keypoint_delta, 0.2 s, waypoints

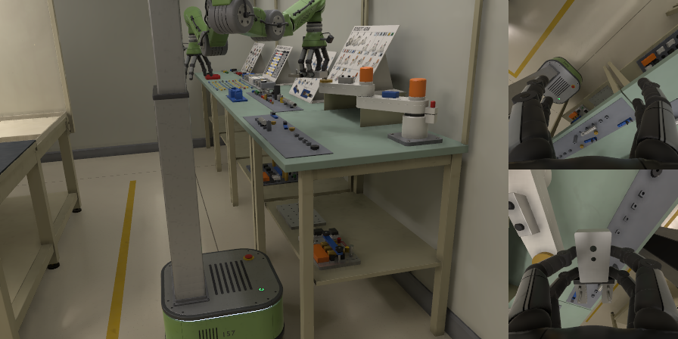R 222 179 1747, -1 100 -1, -76 -1 -65, 39, tips 19 -27 146, 18 28 146, -18 28 146, -18 -27 146. L -267 204 2097, 0 100 0, 52 0 85, 126, tips 18 74 147, 18 -74 147, -18 -74 147, -18 74 147. Base. Camera 1196, -1 30 95, 100 4 0

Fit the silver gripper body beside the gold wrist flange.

R521473547486499495513500510t500526490i500462484m500462483r500536484 L499500500501500500501500500 B500500500
